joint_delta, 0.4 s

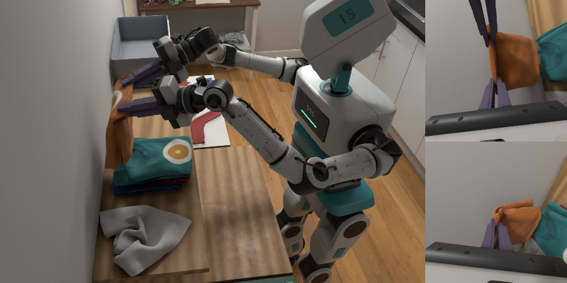R joints 104 16 -60 74 41 -77 -40, 710 -77 1405, 94 11 -32, -33 7 -94, 8. L joints 104 17 -57 59 69 -59 -73, 735 39 1406, 80 -49 -33, -34 8 -94, 8. Torso joints 401. Base. Camera 777 872 2006, -24 -71 -66, -95 32 0

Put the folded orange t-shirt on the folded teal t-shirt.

R457515491535481505529498 L456514494535486518510498
